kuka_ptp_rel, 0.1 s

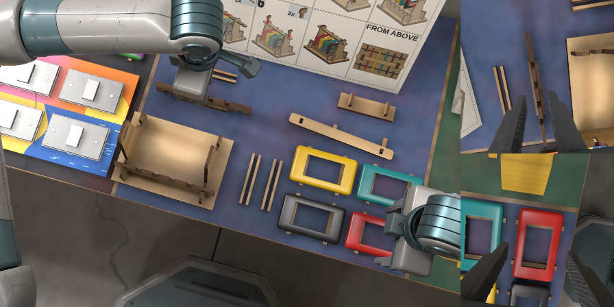R joints 102 58 -99 141 -86 86 -7, 400 -255 60, 0 0 -100, -100 0 0, 81. L joints 92 34 -86 109 94 -95 -15, 565 134 80, -1 0 -100, -100 1 1, 30. Torso joints 580. Base. Camera 269 17 1001, 21 4 -98, 27 -96 2

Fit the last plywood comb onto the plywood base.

; hold
